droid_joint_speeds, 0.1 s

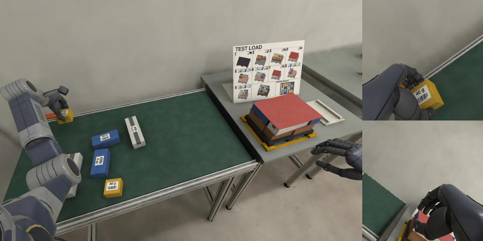R joints 92 26 -41 96 99 -88 -64, 424 -359 205, 56 44 -70, 55 43 71, 21, tips 15 28 124, 21 65 126, 4 64 125, -13 65 122, -27 67 110. L joints 39 57 6 50 7 -71 -19, 583 590 115, 0 0 -100, -91 -42 0, 49, tips 15 -13 124, 21 -78 126, 4 -78 125, -13 -78 121, -27 -74 109. Torso joints 582. Base. Camera 112 11 643, 68 8 -73, 12 -99 0

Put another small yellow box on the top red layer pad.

[0.00, 0.00, 0.00, 0.00, 0.00, 0.00, 0.00, 0.78, 0.000, 0.000, 0.000, 0.000, 0.000, 0.000, 0.000, 0.000, 0.000, 0.000, 0.000, 0.000, 0.000, 0.000, 0.000, -0.34, -0.46, -0.08, 0.86, -0.15, -0.30, 0.40, 0.64, 0.000, 0.000, 0.000, 0.000, 0.000, 0.000, 0.000, 0.000, 0.000, 0.000, 0.000, 0.000, 0.000, 0.000, 0.000, 0.000, 0.000, 0.000, 0.00]
